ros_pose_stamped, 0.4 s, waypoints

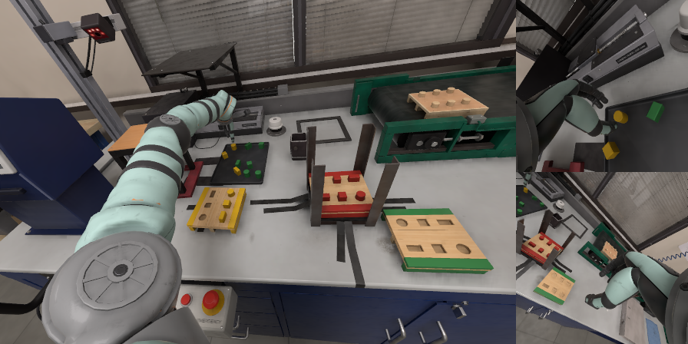R 493 -56 422, 0 0 -100, 86 50 0, 26, tips 13 13 104, 13 66 105, 5 36 62. L 562 713 68, -1 -1 -100, -37 -93 1, 35, tips 12 -15 104, 20 -63 105, 6 -63 105. Base. Head 46 33. Camera 170 66 499, 46 60 -65, 70 -70 -15
right_pose: {position: {x: 0.4934, y: -0.0558, z: 0.4218}, orientation: {x: 0.498, y: 0.867, z: -0.002, w: 0.001}}
right_gripper: {position: 0.0261}
right_thumb: {thumb_x: 0.0129, thumb_y: 0.0127, thumb_z: 0.1042}
right_index: {index_x: 0.0128, index_y: 0.0664, index_z: 0.1052}
right_middle: {middle_x: 0.0054, middle_y: 0.0364, middle_z: 0.0620}
left_pose: {position: {x: 0.5617, y: 0.7131, z: 0.0678}, orientation: {x: 0.982, y: -0.188, z: -0.004, w: 0.007}}
left_gripper: {position: 0.0348}
left_thumb: {thumb_x: 0.0124, thumb_y: -0.0153, thumb_z: 0.1041}
left_index: {index_x: 0.0202, index_y: -0.0627, index_z: 0.1052}
left_middle: {middle_x: 0.0056, middle_y: -0.0628, middle_z: 0.1049}
base: {forward: 0.0000, left: 0.0000, turn_left: 0.000}
head: {pan: 0.796, tilt: 0.569}

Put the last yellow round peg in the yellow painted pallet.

right_pose: {position: {x: 0.4925, y: -0.0559, z: 0.4223}, orientation: {x: 0.498, y: 0.867, z: -0.002, w: 0.001}}
right_gripper: {position: 0.0265}
right_thumb: {thumb_x: 0.0129, thumb_y: 0.0120, thumb_z: 0.1042}
right_index: {index_x: 0.0128, index_y: 0.0669, index_z: 0.1051}
right_middle: {middle_x: 0.0047, middle_y: 0.0369, middle_z: 0.0623}
left_pose: {position: {x: 0.5636, y: 0.7166, z: 0.0475}, orientation: {x: 0.980, y: -0.201, z: 0.001, w: 0.000}}
left_thumb: {thumb_x: 0.0122, thumb_y: -0.0152, thumb_z: 0.1041}
left_index: {index_x: 0.0202, index_y: -0.0623, index_z: 0.1052}
head: {pan: 0.793, tilt: 0.569}
